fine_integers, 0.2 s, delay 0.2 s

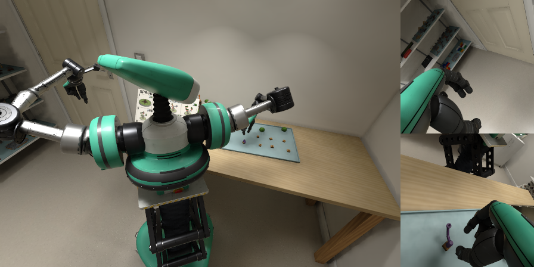R 260 -522 96, -3 0 -100, -36 93 1, 14, tips 15 27 125, 15 67 125, 6 44 74, -10 40 66, -21 39 60. L 475 369 331, 0 0 -100, -85 -53 0, 45, tips 15 -16 124, 24 -76 125, 6 -77 125, -10 -40 66, -21 -39 59. Base. Camera -538 44 835, 74 -24 -63, -28 -96 3
26020,-52234,9587,5672,-30590,-33,1366,1497,2674,12486,1516,6691,12498,630,4389,7372,-983,4049,6560,-2134,3902,5970,47491,36857,33104,-27451,15205,42,4538,1529,-1636,12415,2380,-7643,12501,635,-7703,12515,-1016,-4028,6597,-2122,-3875,5932,0,0,0

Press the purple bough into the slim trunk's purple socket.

26027,-52156,6670,4073,-31142,-83,1346,1504,2660,12488,1502,6670,12492,624,4399,7392,-988,4046,6548,-2091,3916,5926,47515,36851,33095,-27448,15203,47,4550,1531,-1591,12382,2378,-7611,12497,636,-7704,12512,-1020,-4034,6614,-2085,-3877,5928,2,0,0
